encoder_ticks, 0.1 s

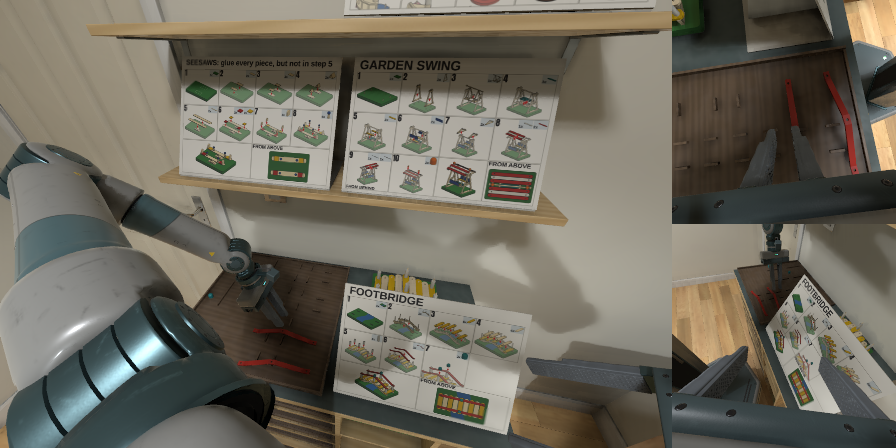R joints 53 44 -41 142 -87 78 -3, 392 -60 344, -1 71 -71, 100 1 0, 113. L joints 15 100 -62 126 -101 30 -31, 321 469 77, 16 -28 -95, -87 -50 0, 25. Torso joints 821. Base. Head 42 36. Camera 118 60 742, 60 54 -59, 67 -74 0
2654,2551,1587,3665,1059,2937,2011,113,2216,3182,1339,3484,898,2387,1694,25,821,0,0,2048,2525,2458

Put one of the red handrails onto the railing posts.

2654,2551,1587,3665,1059,2937,2012,113,2200,3202,1307,3491,887,2344,1687,25,821,0,0,2048,2525,2458
